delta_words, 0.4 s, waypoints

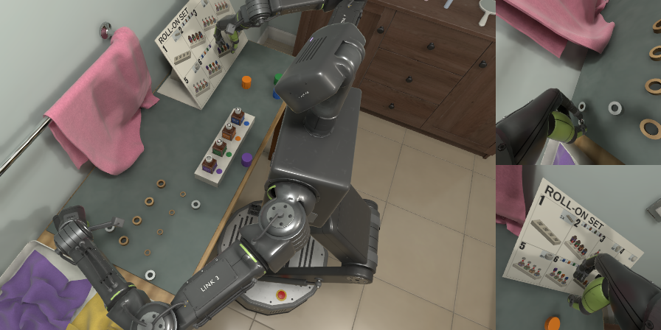R -19 853 952, 0 100 -1, -77 1 64, 33, tips 15 23 124, 23 71 125, 6 71 125, -10 41 66, -21 39 60. L -415 990 329, -19 98 -9, 43 0 -90, 3, tips 15 -33 125, 15 -60 127, 7 -44 68, -10 -41 60, -22 -40 55. Base. Camera 1836, 5 87 49, 100 -6 0

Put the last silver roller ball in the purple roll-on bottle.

R away 1 tipaway 0 open 1t500500500i500501500m500501500r500500500l500500500 L right 56 up 23 away 37 tipaway 0 close 3t501493498i501510497m500500500l500500500 B500500500
